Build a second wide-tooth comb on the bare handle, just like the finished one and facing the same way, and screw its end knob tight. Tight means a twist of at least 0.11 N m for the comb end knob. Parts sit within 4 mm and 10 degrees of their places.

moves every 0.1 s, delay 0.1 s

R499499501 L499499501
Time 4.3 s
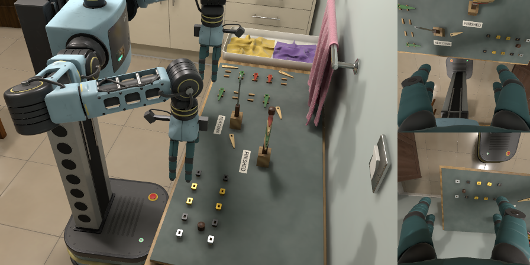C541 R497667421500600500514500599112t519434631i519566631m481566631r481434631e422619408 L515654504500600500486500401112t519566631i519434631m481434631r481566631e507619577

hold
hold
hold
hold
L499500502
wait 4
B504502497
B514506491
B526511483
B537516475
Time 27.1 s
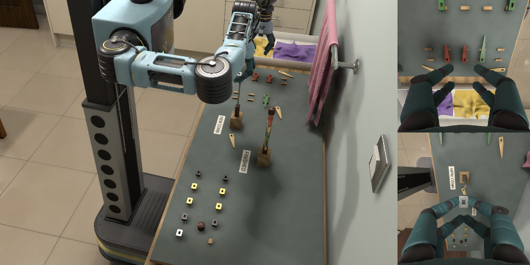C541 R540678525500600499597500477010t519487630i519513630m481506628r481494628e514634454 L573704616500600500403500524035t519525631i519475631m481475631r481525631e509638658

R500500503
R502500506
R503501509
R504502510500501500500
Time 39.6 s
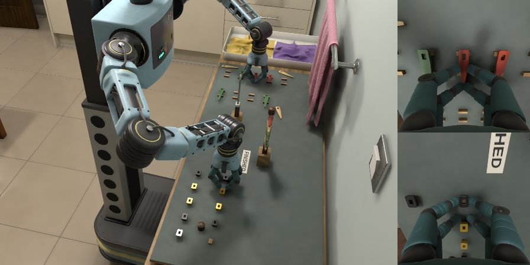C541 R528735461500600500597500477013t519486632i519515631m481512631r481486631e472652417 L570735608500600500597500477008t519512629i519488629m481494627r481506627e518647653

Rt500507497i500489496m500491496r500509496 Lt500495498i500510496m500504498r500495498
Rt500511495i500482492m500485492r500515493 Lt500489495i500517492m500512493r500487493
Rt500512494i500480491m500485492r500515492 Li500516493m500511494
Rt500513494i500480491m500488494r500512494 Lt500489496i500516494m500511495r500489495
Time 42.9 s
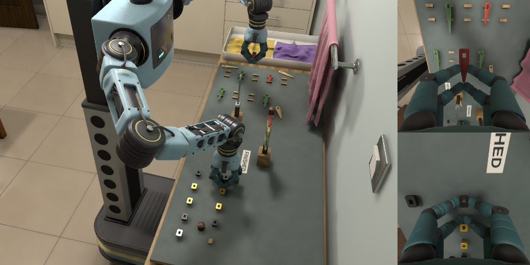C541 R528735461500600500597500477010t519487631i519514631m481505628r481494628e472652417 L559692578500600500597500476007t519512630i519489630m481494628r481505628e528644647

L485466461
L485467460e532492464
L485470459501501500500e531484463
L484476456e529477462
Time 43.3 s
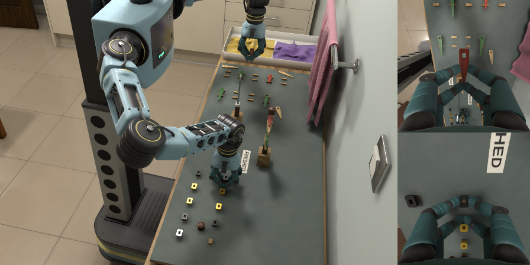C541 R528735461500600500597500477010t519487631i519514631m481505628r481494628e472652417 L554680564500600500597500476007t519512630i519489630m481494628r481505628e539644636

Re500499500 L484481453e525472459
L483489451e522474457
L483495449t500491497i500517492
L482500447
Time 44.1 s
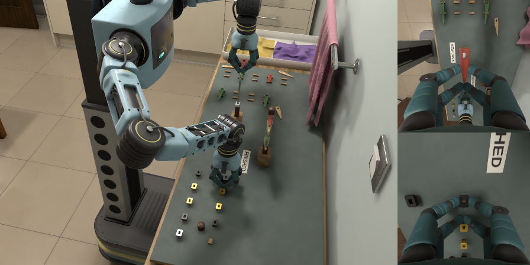C541 R528735461500600500597500477010t519487631i519514631m481505628r481494628e472652417 L543674531500600503597501475007t519512630i519489629m481494628r481505628e553633604

R499499501 L496512489
L497509496
Ri500480490
hold
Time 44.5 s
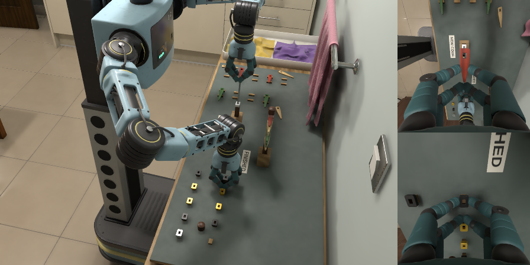C541 R528735461500600500597500477010t519487631i519514631m481505628r481494628e471652417 L541678525500600502597501475007t519512630i519489629m481494628r481505628e553634598

hold
hold
hold
L500500501
hold
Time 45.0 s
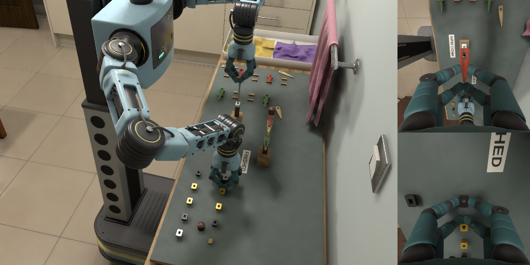C541 R528735461500600500597500477010t519487631i519513630m481505628r481494628e471652417 L541678525500600501597501475007t519512630i519489629m481494628r481505628e553634599

L500500502
hold
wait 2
L498501500
L498502498
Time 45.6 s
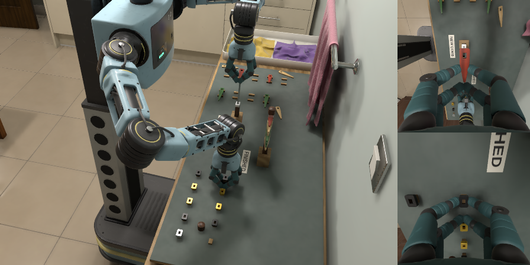C541 R528735461500600500597500477010t519487631i519513630m481505628r481494628e471652417 L541678525500600501597501475007t519512630i519489629m481494628r481505628e553635599

L498503498
L498504498500499499500
hold
L498501500
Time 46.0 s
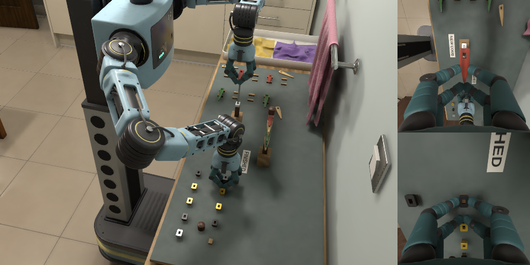C541 R528735461500600500597500477010t519487631i519513630m481505628r481494628e471652417 L540679524500600501597500476007t519512630i519489629m481494628r481505628e553635598

L499500501500500500500
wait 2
L499500501
L499501501
L499503501
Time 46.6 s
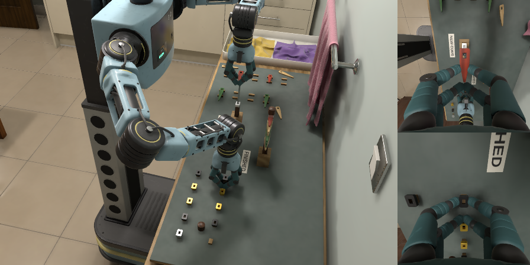C541 R528735461500600500597500477010t519487631i519513630m481505628r481494628e471652417 L540680524500600502597500476007t519512630i519489629m481494628r481505628e553635598

L499504501
L499506501
L499508501
L499509501
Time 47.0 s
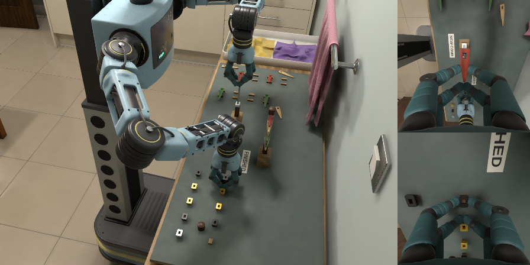C541 R528735461500600500597500477010t519487631i519513630m481505628r481494628e471652417 L540681524500600502597500476007t519512630i519489629m481494628r481505628e553636598

L499509501
L499509500
L499510500
L499510500
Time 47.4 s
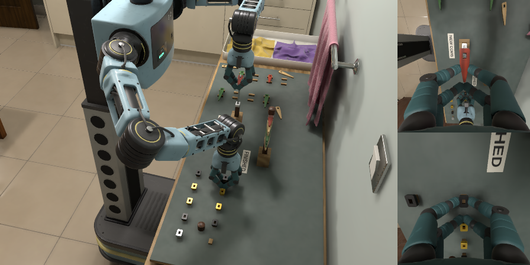C541 R528735461500600500597500477010t519487631i519513630m481505628r481494628e471652417 L540685524500600502597500476007t519512630i519490629m481494628r481505628e553637598

L499510501
L500507501
hold
hold
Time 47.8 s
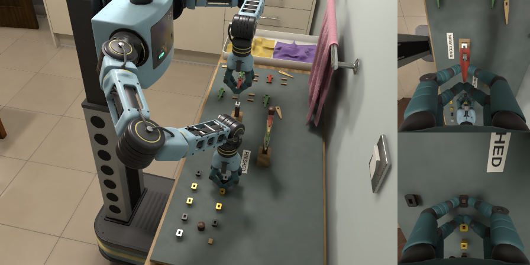C541 R528735461500600500597500477010t519487631i519513630m481505628r481494628e471652417 L540688524500600502597500476007t519513630i519490629m481494628r481505628e553639598

hold
L499505502
L499510502
L499514502
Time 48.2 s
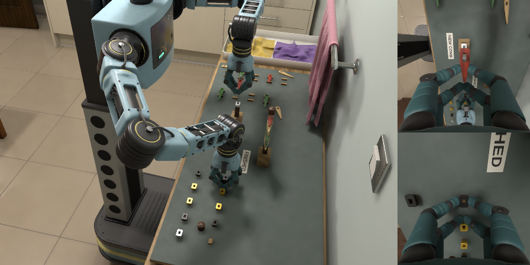C541 R528735461500600500597500477010t519487631i519513630m481505628r481494628e471652417 L540689524500600502597500476007t519513630i519490629m481494628r481505628e553639598

L499516501
L499517501
L499518501
L499518501
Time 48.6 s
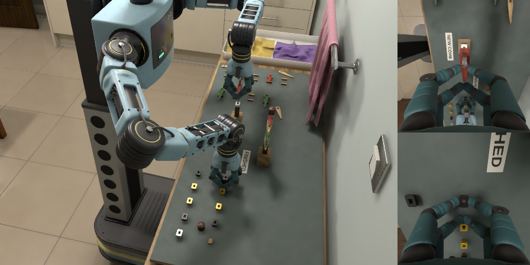C541 R528735461500600500597500477010t519487631i519513630m481505628r481494628e471652417 L540694524500600502597500476007t519513630i519490629m481494628r481505628e553642598

L499517501
L499517501
L499517502
L499517502
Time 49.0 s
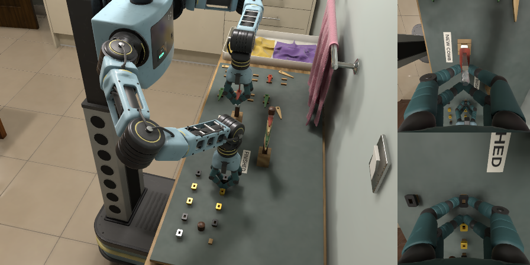C541 R528735461500600500597500477010t519487631i519513630m481505628r481494628e471652417 L540700524500600502597500476007t519513630i519490629m481494628r481505628e553644598

L499517502
L500513501
L500509501t500489496i500515493e500501499
L499505501
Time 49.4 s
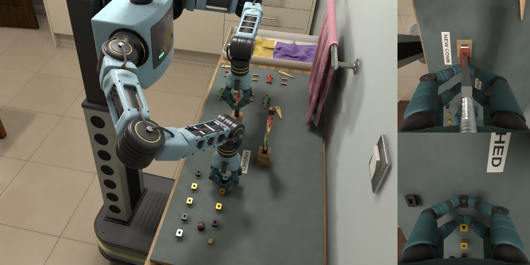C541 R528735461500600500597500477010t519487631i519513630m481505628r481494628e471652417 L540706524500600502597500476007t519513630i519490629m481494628r481505628e553647599

L499502501
hold
hold
Lt500495498i500508497m500506498r500494498
Lt500501500i500501500m500499500r500499500
